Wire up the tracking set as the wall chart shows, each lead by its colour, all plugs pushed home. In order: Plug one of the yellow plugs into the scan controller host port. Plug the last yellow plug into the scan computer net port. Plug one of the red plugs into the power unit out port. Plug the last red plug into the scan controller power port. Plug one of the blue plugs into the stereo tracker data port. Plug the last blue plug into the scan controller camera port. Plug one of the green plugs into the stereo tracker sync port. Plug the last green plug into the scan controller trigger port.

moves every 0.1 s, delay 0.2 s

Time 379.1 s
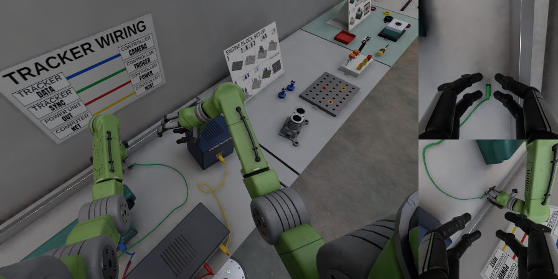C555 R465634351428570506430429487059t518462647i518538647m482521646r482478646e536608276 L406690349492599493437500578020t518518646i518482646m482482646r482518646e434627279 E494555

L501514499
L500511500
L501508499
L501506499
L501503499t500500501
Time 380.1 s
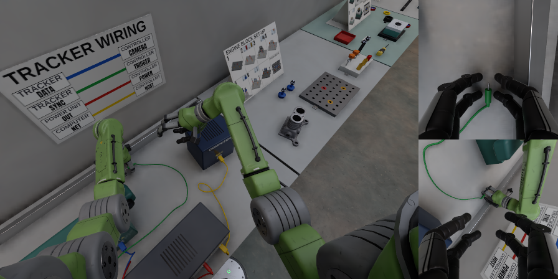C555 R465634351428570506430429487059t518462647i518538647m482521646r482478646e535608276 L406697349491599494437499578020t518518648i518482646m482481646r482518646e434627280 E494555

L498498497
L498500497500499500500m500501500
L500502498m500500499
Lm500498498
Lm500497498
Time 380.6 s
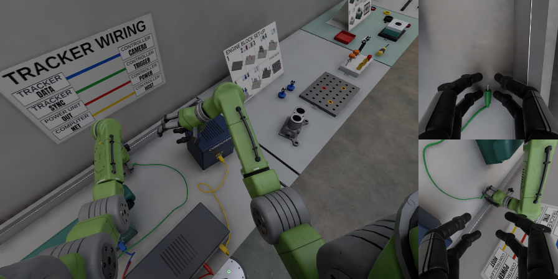C555 R465634351428570506430429487059t518462647i518538647m482521646r482478646e535608276 L406697349492599494437500577019t518518647i518482646m482483647r482517647e434628279 E494555

Lr500501499
Lt500501499m500499500
L500501499m500508501
L500501499m500517493r500499500
Lt500503501m500518493r500483493
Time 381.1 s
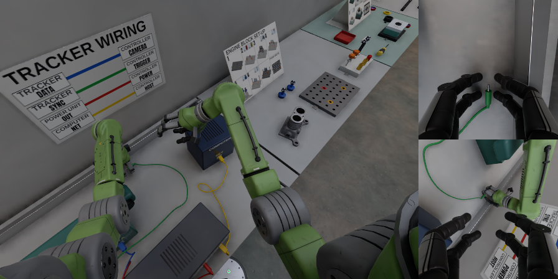C555 R465634351428570506430429487059t518462647i518538647m482521646r482478646e535608276 L406697349492599494437499577019t518517646i518482646m482482646r482518646e434628279 E494555

Lt500503502m500517492
Lt500503502m500516490r500484493
Lt500502502m500516491
hold
Lt500499500
